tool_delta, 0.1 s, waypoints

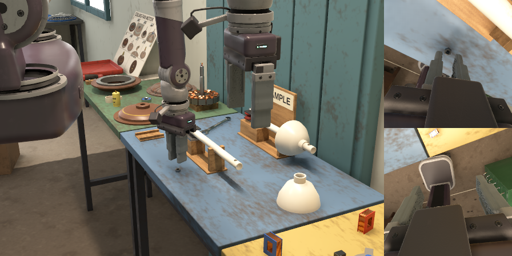R 83 235 712, 0 100 0, 27 0 -96, 94. L -49 504 1146, 0 100 -1, 73 0 -68, 21. Camera 1368, -1 35 94, 100 2 0

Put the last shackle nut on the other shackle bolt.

R500500500 L499500501500500500500
